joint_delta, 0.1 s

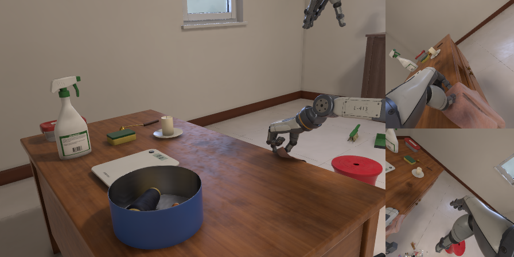R joints 106 8 -89 99 -110 91 -89, 437 71 382, 0 0 -100, 100 0 0, 96, tips 15 -12 123, 21 106 124, 4 106 125, -13 107 122, -28 104 102. L joints -8 13 -2 92 -1 -35 18, 448 248 16, 23 3 -97, -96 -14 -23, 2, tips 16 -35 123, 16 -61 125, 7 -43 72, -10 -41 65, -21 -39 59. Torso joints 451. Camera -119 970 395, 78 -55 -31, -59 -80 -6

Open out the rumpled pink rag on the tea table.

R500499500499500500500500 L499499501496498501500506t499506502i500500500m500500500l500500500
